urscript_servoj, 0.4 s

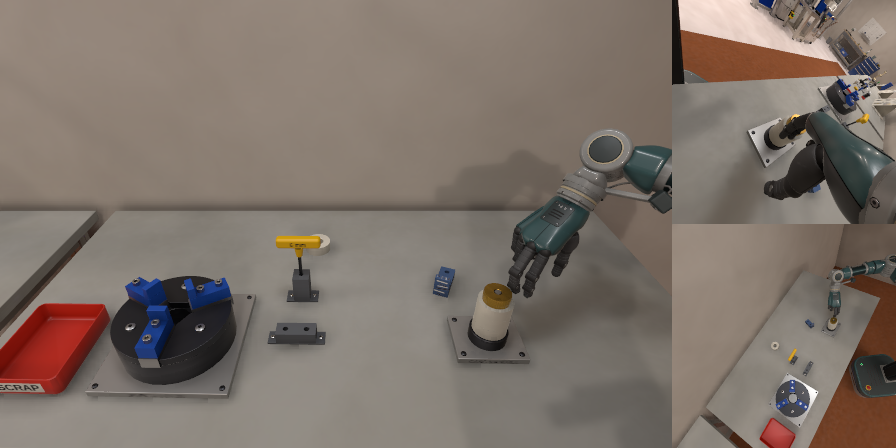R joints 81 79 -78 87 124 -84 -79, 459 -374 119, 1 0 -100, 8 100 0, 73, tips 15 0 124, 23 83 126, 6 93 126, -10 40 66, -21 39 60. Torso joints 633. Base. Camera 213 208 590, 69 -47 -55, -58 -82 -2
servoj([1.4061, 1.3811, -1.3639, 1.5148, 2.1630, -1.4719, -1.3774])
rq_move(62)
set_thumb([0.015, 0.000, 0.124])
set_index([0.023, 0.083, 0.126])
set_middle([0.006, 0.093, 0.126])
set_ring([-0.010, 0.040, 0.066])
set_little([-0.021, 0.039, 0.060])
set_torso([0.633])
set_base([0.000, 0.000, 0.0000])

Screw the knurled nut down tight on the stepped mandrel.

servoj([1.3828, 1.4125, -1.3478, 1.7067, 2.1481, -1.3865, -1.2516])
rq_move(49)
set_thumb([0.014, 0.000, 0.124])
set_index([0.024, 0.092, 0.125])
set_middle([0.006, 0.094, 0.125])
set_ring([-0.010, 0.041, 0.065])
set_base([0.000, 0.000, 0.0022])
